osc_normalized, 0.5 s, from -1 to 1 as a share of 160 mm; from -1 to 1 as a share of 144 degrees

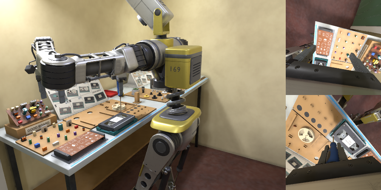R 315 -22 966, 1 0 -100, -83 55 -1, 25. L 335 383 1043, 0 0 -100, 100 -1 0, 110. Base. Camera -421 881 1304, 52 -80 -30, -84 -54 -2

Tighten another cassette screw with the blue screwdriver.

[0.001, -0.003, -0.047, 0.000, -0.001, -0.161, 0.72, 0.000, 0.000, 0.000, 0.000, 0.000, 0.000, -1.00, 0.000, 0.000, 0.000]
